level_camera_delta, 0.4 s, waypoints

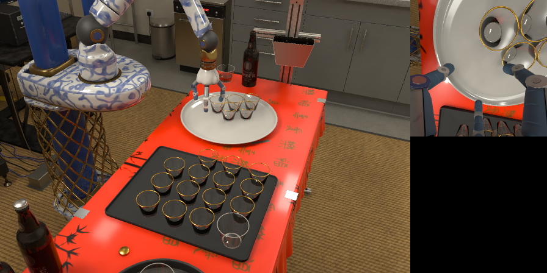R 17 760 1301, 0 100 -1, 81 0 -58, 99, tips 0 -58 147, 50 29 146, -50 29 147. Base. Camera 865, 1 58 81, 100 -1 0

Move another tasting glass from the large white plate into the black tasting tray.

R532507589501474500501t500499501i500500500m500500500
